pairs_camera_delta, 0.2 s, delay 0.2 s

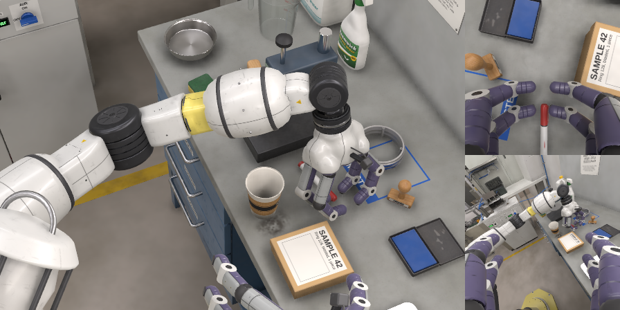R 86 220 1212, -18 -39 90, 95 17 27, 202, tips 29 -117 235, 29 116 235, -29 116 235, -29 -116 235. L 267 116 1799, 18 78 60, -81 46 -35, 28, tips 29 27 210, 29 -27 211, -29 -27 211, -29 27 211. Camera 1519, 0 -60 -80

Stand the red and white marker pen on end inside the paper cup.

R: position x=+0 y=+0 z=+0 | L: position x=+4 y=+3 z=+8 rotation rx=+0.0 ry=-0.8 rz=-1.1 grip=+1 thumb thumb_x=+0 thumb_y=+0 thumb_z=+0 index index_x=+0 index_y=+0 index_z=-1 middle middle_x=+0 middle_y=+0 middle_z=-1 ring ring_x=+0 ring_y=+0 ring_z=-1
